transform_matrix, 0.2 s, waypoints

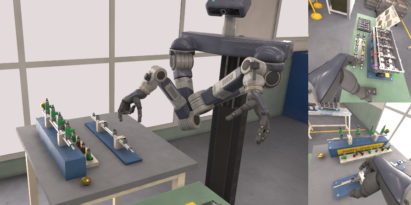R 446 -241 165, 36 25 -90, 46 -89 -7, 46, tips 15 4 126, 15 85 125, 6 44 75, -10 40 66, -22 39 59. L 476 268 272, 66 -31 -68, -6 -93 36, 96, tips 15 12 123, 21 -106 124, 4 -106 125, -13 -107 122, -28 -104 102. Base. Camera 1414 557 647, -78 -54 -31, -58 81 4
right matrix: 0.814 0.459 0.356 0.446 0.389 -0.886 0.253 -0.241 0.432 -0.068 -0.899 0.165; gripper: 0.046; thumb: 0.015 0.004 0.126; index: 0.015 0.085 0.125; middle: 0.006 0.044 0.075; ring: -0.010 0.040 0.066; little: -0.022 0.039 0.059
left matrix: 0.746 -0.063 0.663 0.476 0.197 -0.930 -0.310 0.268 0.636 0.362 -0.682 0.272; gripper: 0.096; thumb: 0.015 0.012 0.123; index: 0.021 -0.106 0.124; middle: 0.004 -0.106 0.125; ring: -0.013 -0.107 0.122; little: -0.028 -0.104 0.102
base: 0.000 0.000 0.000

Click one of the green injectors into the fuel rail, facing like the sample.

right matrix: 0.746 0.613 0.262 0.474 0.593 -0.789 0.157 -0.250 0.303 0.038 -0.952 0.156; gripper: 0.038; thumb: 0.015 0.008 0.124; index: 0.015 0.076 0.125; little: -0.021 0.039 0.060
left matrix: 0.745 -0.064 0.664 0.475 0.197 -0.930 -0.310 0.268 0.637 0.362 -0.680 0.273
